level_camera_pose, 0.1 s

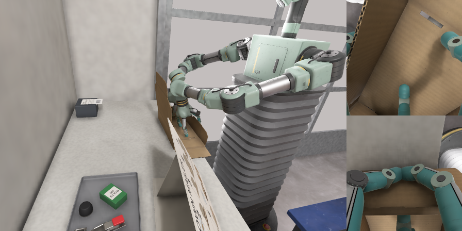R 34 522 1080, -4 100 9, 96 6 -26, 3, tips 0 -10 142, 5 -1 142, -12 6 143. L 124 517 906, 30 95 9, -21 16 -96, 103, tips 0 59 147, 52 -30 147, -52 -30 147. Base. Camera 549, 4 44 90, 100 -8 0
R508630520496600509596506474003t500500500i500500500m500500500 L531629477530595509479516404103t500500500i500500500m500500500 B500500500

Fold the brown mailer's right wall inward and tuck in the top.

R509631521496599510596506474023t500519487i472488475m531483475 Li499501499m500499500
